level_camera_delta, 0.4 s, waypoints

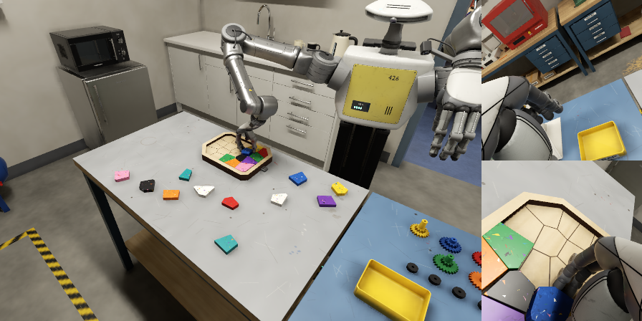R 29 651 996, 12 98 -12, -77 17 62, 44, tips 14 20 134, 26 80 135, 7 80 135, -11 47 60. L 432 304 510, 0 100 0, 42 0 91, 104, tips 9 10 133, 25 -112 135, 7 -113 135, -11 -113 131. Base. Camera 1543, 0 58 81, 100 0 0

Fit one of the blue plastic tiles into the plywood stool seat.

R500500500500500500503t500498500i500503501m500501500r500499500 L500500500 B500500500
